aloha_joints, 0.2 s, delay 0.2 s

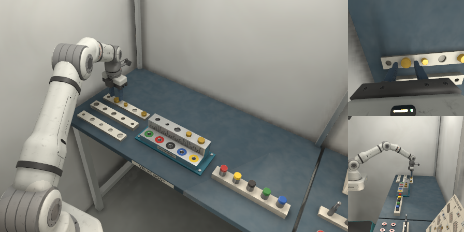R joints -19 57 64 0 58 28, 717 226 43, 1 0 -100, -16 -99 0, 43. Torso joints 523. Base. Camera -104 -415 850, 68 28 -67, 42 -90 5
[-0.331, 1.002, 1.116, -0.002, 1.017, 0.490, 0.40, 0.523, 0.000, 0.000, 0.000]

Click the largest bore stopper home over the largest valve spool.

[-0.331, 1.023, 1.117, -0.002, 0.995, 0.490, 0.40, 0.523, 0.000, 0.000, 0.000]
